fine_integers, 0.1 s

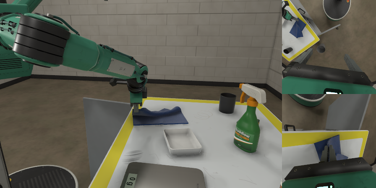R 467 -458 409, 23 35 -91, 49 76 42, 4. L 575 -61 900, 0 0 -100, 0 100 0, 110. Camera 1 -1155 763, 55 77 -32, 82 -58 0
46674,-45754,40926,8254,28287,6259,386,57480,-6134,90014,17,-31400,-26,11000

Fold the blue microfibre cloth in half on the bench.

45882,-46528,38503,8105,28369,6260,308,57527,-6145,89989,16,-31406,-11,11000
